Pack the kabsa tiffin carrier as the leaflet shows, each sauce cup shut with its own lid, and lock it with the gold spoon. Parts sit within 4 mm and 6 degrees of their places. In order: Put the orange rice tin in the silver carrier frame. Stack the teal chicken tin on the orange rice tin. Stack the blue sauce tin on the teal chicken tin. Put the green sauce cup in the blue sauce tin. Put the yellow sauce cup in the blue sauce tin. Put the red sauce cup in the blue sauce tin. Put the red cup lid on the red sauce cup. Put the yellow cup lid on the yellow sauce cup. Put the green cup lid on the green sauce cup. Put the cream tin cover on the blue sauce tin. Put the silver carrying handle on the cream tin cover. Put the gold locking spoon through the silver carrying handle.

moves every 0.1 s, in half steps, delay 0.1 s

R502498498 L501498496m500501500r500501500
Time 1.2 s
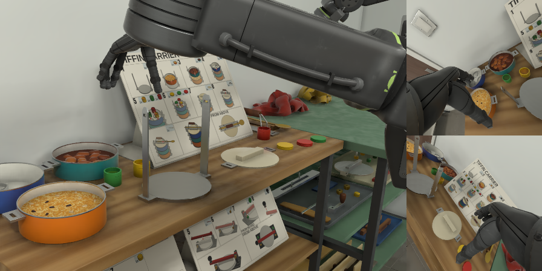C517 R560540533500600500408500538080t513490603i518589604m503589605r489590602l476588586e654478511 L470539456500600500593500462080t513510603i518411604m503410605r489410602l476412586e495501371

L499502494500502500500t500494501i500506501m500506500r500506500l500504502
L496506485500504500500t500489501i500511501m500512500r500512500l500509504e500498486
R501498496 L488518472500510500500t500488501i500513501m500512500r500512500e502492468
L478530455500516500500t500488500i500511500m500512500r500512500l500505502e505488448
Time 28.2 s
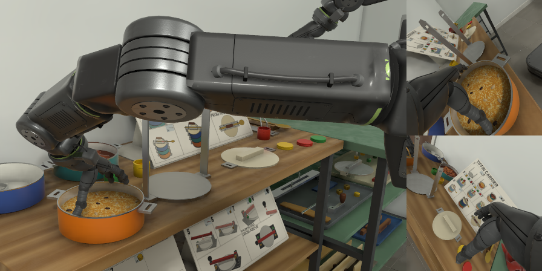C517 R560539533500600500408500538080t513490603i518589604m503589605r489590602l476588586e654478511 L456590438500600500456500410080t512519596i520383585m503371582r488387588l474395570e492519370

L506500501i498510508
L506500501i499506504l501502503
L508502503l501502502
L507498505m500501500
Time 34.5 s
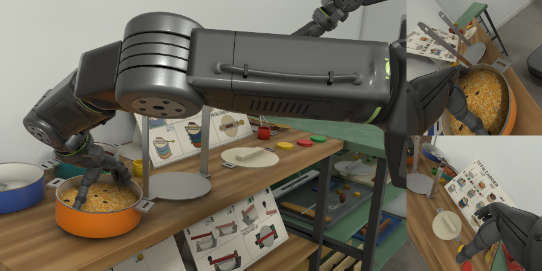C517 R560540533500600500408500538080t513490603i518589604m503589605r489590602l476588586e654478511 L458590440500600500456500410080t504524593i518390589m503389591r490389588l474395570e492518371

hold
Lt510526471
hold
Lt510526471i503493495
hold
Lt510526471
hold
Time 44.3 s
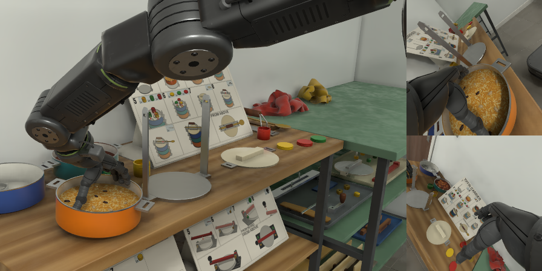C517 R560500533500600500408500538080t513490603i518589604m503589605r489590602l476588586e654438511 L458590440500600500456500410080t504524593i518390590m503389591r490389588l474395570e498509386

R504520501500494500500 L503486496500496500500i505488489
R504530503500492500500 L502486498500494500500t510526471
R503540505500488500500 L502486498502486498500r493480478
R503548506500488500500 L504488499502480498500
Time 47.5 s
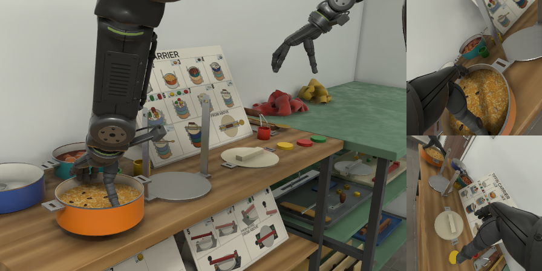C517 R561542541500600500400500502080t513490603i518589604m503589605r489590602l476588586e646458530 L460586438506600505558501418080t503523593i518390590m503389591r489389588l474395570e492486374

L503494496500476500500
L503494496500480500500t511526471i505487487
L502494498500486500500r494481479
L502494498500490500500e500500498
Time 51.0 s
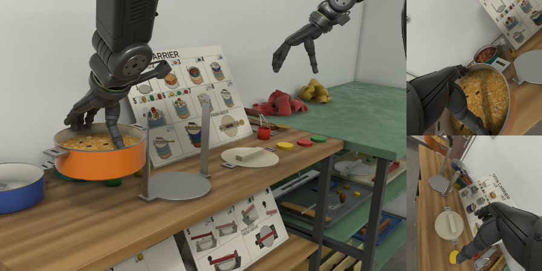C517 R561542540500600500400500502080t513490603i518589604m503589605r489590602l476588586e647459529 L460561439506600507568501427080t504523594i518390589m503389591r489389588l474395570e494465369

L498432498500504500500t510526471i505488489e512458488
L498434498500504500500e513458492
L502436498500504500500r494483482e514462490
L508440503500504502500e512472486
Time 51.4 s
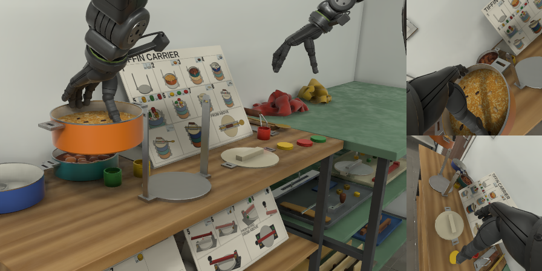C517 R561542540500600500400500502080t513490603i518589604m503589605r489590602l476588586e646458530 L460549440506600506567501425080t504523594i518390589m503389591r489389587l474395570e496458366

L513446508500504500500e507486481
L518456515500504500500e503500482
L523466523e498508488
L526476532t510526471i505488490e494516499
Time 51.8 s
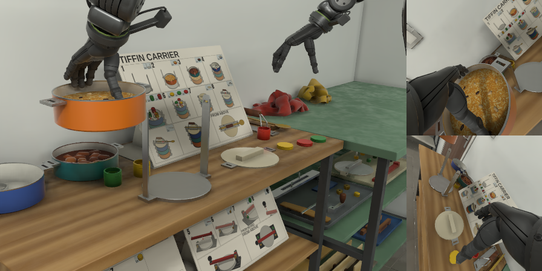C517 R561542540500600500400500502080t513490603i518589604m503589605r489590602l476588586e646458530 L461541441506600506565501424080t504523594i518390589m503389591r489389588l474395570e497455363

L531484541e491522509
L534492547e490528517
L535494551e489530523
L535496551e488532525
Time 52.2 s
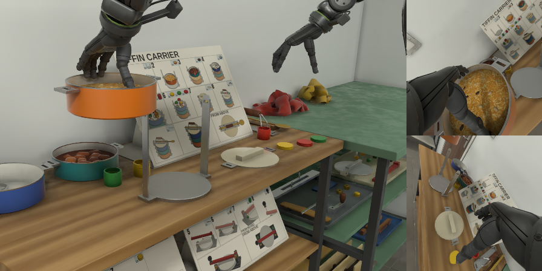C517 R561542540500600500400500502080t513490603i518589604m503589605r489590602l476588586e646458530 L465538448506600506564500424080t504523594i518390590m503389591r489389588l474395570e496458364

L535496551i505488488e488534527
L537498550
L539498550t510526471
L541496550
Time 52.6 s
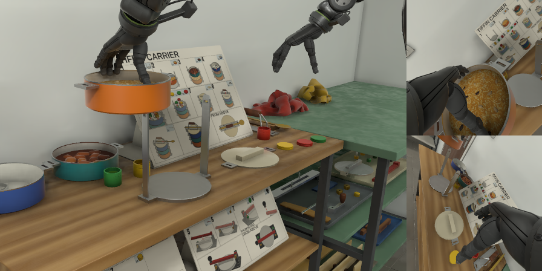C517 R561542540500600500400500502080t513490603i518589604m503589605r489590602l476588586e646458530 L471538457506600506564500424080t503523593i518390590m503389591r489389588l474395570e494463368

L541494550i505488488
L539492550
L537492550
L536492547
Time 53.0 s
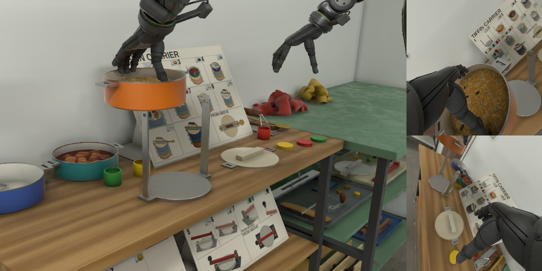C517 R561542540500600500400500502080t513490603i518589604m503589605r489590602l476588586e646458530 L477538465506600506564500423080t504523594i518390589m503389591r489389588l474395570e494464376

L536494547t510526471i505488489
L538494548
L540496548
L540494546e513500552
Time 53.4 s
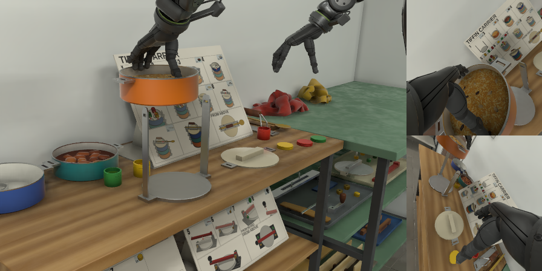C517 R561542540500600500400500502080t513490603i518589604m503589605r489590602l476588586e646458530 L483538475506600506564500423080t504523594i518390589m503389591r489389588l474395570e495465384

L538496544
L533502541i505488490
L526514532
L516532518
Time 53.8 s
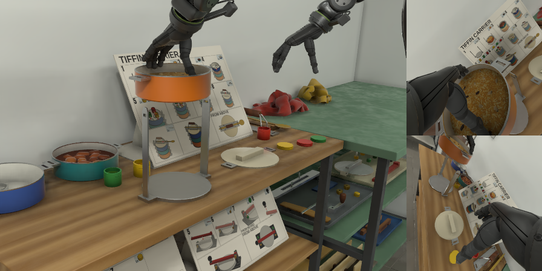C517 R561542540500600500400500502080t513490603i518589604m503589605r489590602l476588586e646458529 L490538483506600506564500423080t504523594i518390589m503389591r489389588l474395570e497466392

R501498496 L509542505t510526471e496544514
L504542499
L503534494
L501522494i505488488
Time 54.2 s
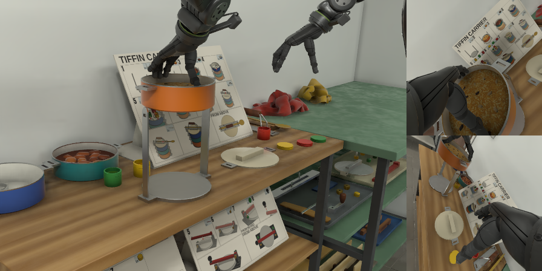C517 R561542540500600500400500502080t513490603i518589604m503589605r489590602l476588586e646458530 L492545486506600506564500423080t504523594i518390590m503389591r489389588l474395570e497472395

L503512496
L503502496t510526471
Lr495483482
hold
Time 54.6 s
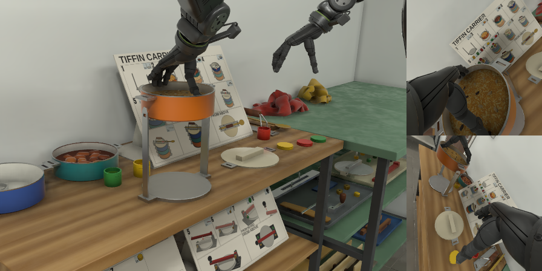C517 R561542540500600500400500502080t513490603i518589604m503589605r489590602l476588586e646458530 L492549486506600506564500423080t504523594i518390590m503389591r489389588l474395570e497475395

hold
L503496496
L503500496r494483482
L503504496
L501508494t510526471
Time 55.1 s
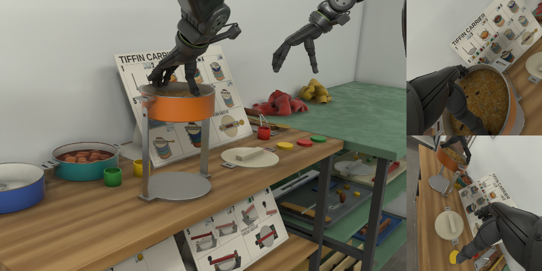C517 R561542540500600500400500502080t513490603i518589604m503589605r489590602l476588586e646458530 L492549485506600506564500423080t504523593i518390590m503389591r490389588l474395570e496475395

L501510494500502502500
L501512494i504488488
L503510496
L502510498500500500500
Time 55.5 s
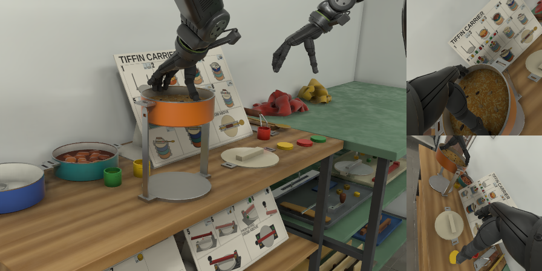C517 R561542540500600500400500502080t513490603i518589604m503589605r489590602l476588586e646458530 L491552485506600506564501423080t504523594i518390589m503389591r490389588l474395570e496476395

L502510498t510526471
L500512498i504488489
L501512496
L501512496i504488490
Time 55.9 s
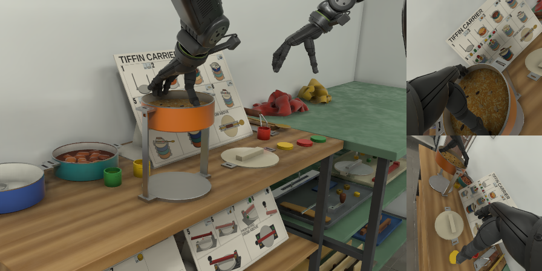C517 R561542540500600500400500502080t513490603i518589604m503589605r489590602l476588586e646458530 L491554485506600506564500423080t504523594i518390589m503389591r490389588l474395570e496478396

L503510496
L505510497
L505512497
L503512496i503488489
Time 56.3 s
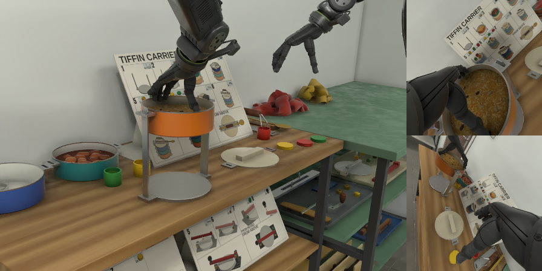C517 R561542540500600500400500502080t513490603i518589604m503589605r489590602l476588586e646458530 L492557485506600506564500423080t504523594i518390590m503389591r490389588l474395570e496480396

L503512496t510526471
L503510496
L503506496i504487488
L503502496e500514500
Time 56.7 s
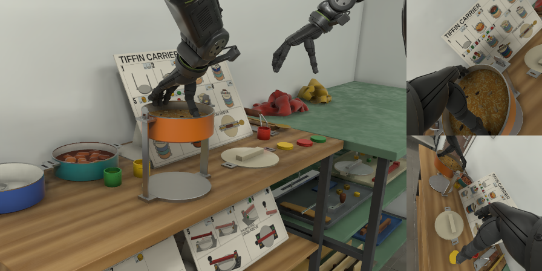C517 R561542540500600500400500502080t513490603i518589604m503589605r489590602l476588586e646458530 L492560485506600506564500423080t504523593i517390590m503389591r489389588l474395570e497483396

hold
L501498496t510526471
L501496496r495483483
hold
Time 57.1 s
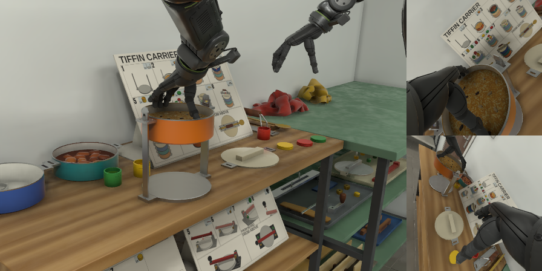C517 R561542540500600500400500502080t513490603i518589604m503589605r489590602l476588586e646458530 L492561485506600506564500423080t504523594i517390591m503389591r489389588l474395570e496484396

hold
L502496498t510526471i504487487
Lr495483482
L503500496
L503504496i505487487
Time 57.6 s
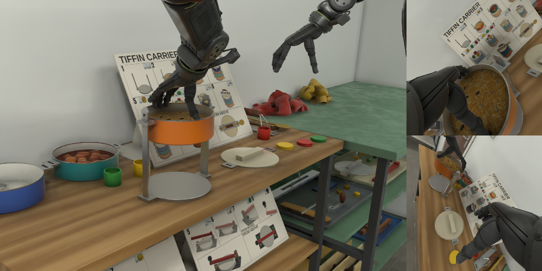C517 R561542540500600500400500502080t513490603i518589604m503589605r489590602l476588586e646458530 L492561485506600506564500423080t504523594i517390590m503389591r489389588l474395570e496485396

L501510496
L501514496
L501518496t510526471i504487487
L501520496r495483481
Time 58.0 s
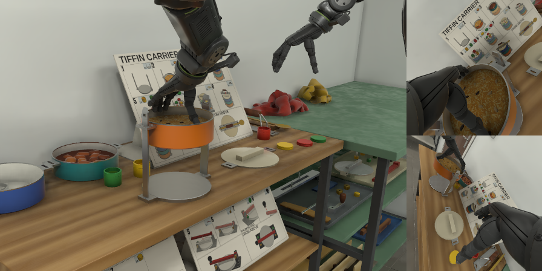C517 R561542540500600500400500502080t513490603i518589604m503589605r489590602l476588586e646458530 L492563485506600506564500423080t504523593i518390590m503389591r489389588l474395570e497486396

L500524498
L502526498
L504528499
L505526497
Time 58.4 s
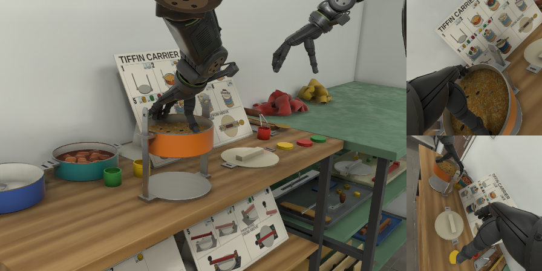C517 R561542540500600500400500502080t513490603i518589604m503589605r489590602l476588586e646458530 L492568485506600506564500423080t505524594i518390590m503389591r489389588l474395570e497490397

L505528495
L503528494t509526471
L503530496e506536501
L500532498
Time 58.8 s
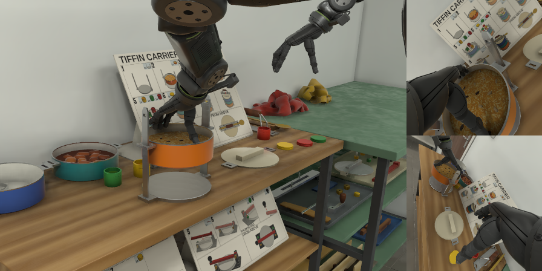C517 R561542540500600500400500502080t513490603i518589604m503589605r489590602l476588586e646458530 L492574485506600505564500423080t504523594i518390589m503389591r489389588l474395570e498494397

L500530498t510526471
L500530498
L503528496
L503528496
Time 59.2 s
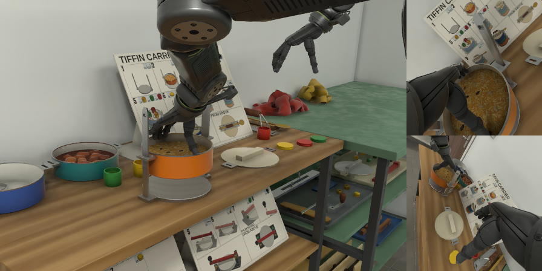C517 R561542540500600500400500502080t513490603i518589604m503589605r489590602l476588586e647458529 L492580485506600506564500423080t505523594i518390589m503389591r489389588l474395570e499500398

L503526496
L502526498
L502524498t509526471
L502522498t510526471
